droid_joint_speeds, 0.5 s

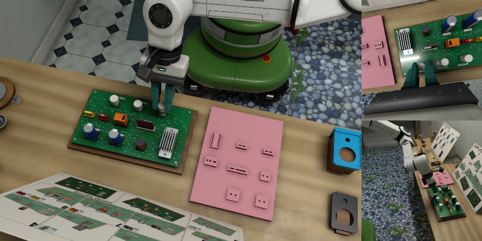R joints -31 60 120 117 151 82 -97, 736 -209 854, 35 -3 -93, -8 -100 0, 19. Torso joints 517. Camera 1109 -104 1499, -46 -8 -89, -15 99 -1

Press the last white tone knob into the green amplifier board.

[0.00, -0.03, 0.03, -0.05, 0.03, -0.04, 0.00, 1.00, 0.000]
